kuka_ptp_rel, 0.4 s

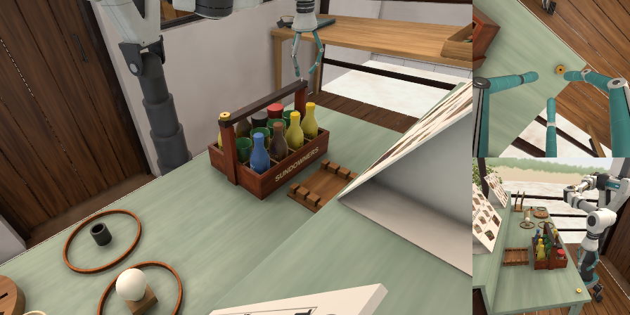R joints 77 -15 -91 70 78 -88 5, 501 280 169, -1 1 -100, 17 99 1, 46, tips 0 -30 200, 26 15 200, -26 15 200. Torso joints 491. Base. Camera 819 -732 566, -44 67 -60, 87 48 -9

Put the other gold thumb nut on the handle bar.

PTP_REL {A1 -0.97, A2 -5.21, A3 -1.25, A4 -8.80, A5 0.01, A6 1.70, A7 -10.80}
